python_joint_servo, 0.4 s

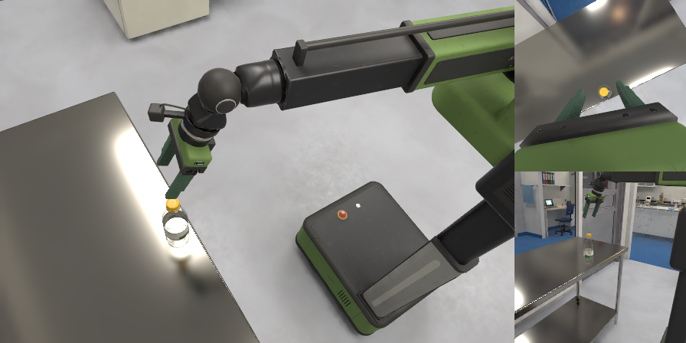R joints -77 232 0 -66 0, 249 833 339, 9 39 -91, 97 -23 0, 70. Torso joints 949. Camera -161 967 1079, 38 -35 -85, -53 -84 11
arm.servo_j([-1.336, 0.232, 0.002, -1.153, 0.001])
arm.gripper.move(0.070)
torso.move(0.949)

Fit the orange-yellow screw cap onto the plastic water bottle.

finish()
